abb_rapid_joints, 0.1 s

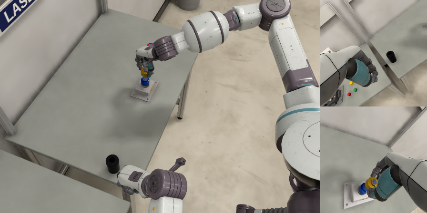R joints -21 116 44 107 65 -70 87, 751 -474 144, -1 0 -100, 76 -65 -1, 34, tips 22 29 153, 30 85 155, 6 81 155. L joints 118 53 -72 132 65 -87 64, 617 111 225, 1 -1 -100, -98 22 -1, 0, tips 21 -51 153, 30 -66 154, 6 -64 154. Torso joints 394. Camera 479 463 1243, 11 -56 -82, -97 -25 4
T_ROB_R: MoveAbsJ [-21.0,115.8,43.7,107.0,64.5,-69.8,86.9], vmax, fine, tool0;
T_ROB_R: g_MoveTo 33.8;
T_ROB_R: Set_thumb [21.9,28.7,153.1];
T_ROB_R: Set_index [30.3,84.9,154.8];
T_ROB_R: Set_middle [5.6,80.9,154.6];
T_ROB_L: MoveAbsJ [117.7,53.2,-72.0,131.9,65.5,-86.6,64.0], vmax, fine, tool0;
T_ROB_L: g_MoveTo 0.0;
T_ROB_L: Set_thumb [21.0,-50.9,153.1];
T_ROB_L: Set_index [29.7,-66.2,154.3];
T_ROB_L: Set_middle [6.0,-63.6,153.9];
Set_torso [394.0];

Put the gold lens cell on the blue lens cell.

T_ROB_R: MoveAbsJ [-23.4,116.1,42.6,107.0,62.1,-67.4,89.4], vmax, fine, tool0;
T_ROB_R: g_MoveTo 18.9;
T_ROB_R: Set_thumb [22.7,38.8,151.2];
T_ROB_R: Set_index [30.0,78.0,153.3];
T_ROB_R: Set_middle [5.9,77.4,153.4];
T_ROB_L: MoveAbsJ [117.7,53.3,-71.9,132.0,65.5,-86.5,64.0], vmax, fine, tool0;
T_ROB_L: Set_thumb [21.3,-53.0,152.6];
T_ROB_L: Set_index [29.6,-64.0,154.3];
T_ROB_L: Set_middle [6.0,-63.6,153.8];
